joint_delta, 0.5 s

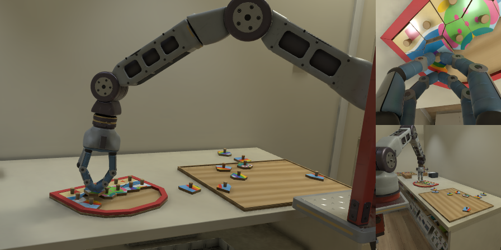R joints -51 58 70 7 49 154, 708 572 54, -3 10 -99, -30 -95 -9, 6, tips 18 -12 147, 18 11 146, -18 5 146, -18 -6 146. Torso joints 429. Camera -451 1001 478, 84 -50 -20, -49 -87 9

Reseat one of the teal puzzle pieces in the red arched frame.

R479520450430561566494t500509497i500486494m500489495r500511495
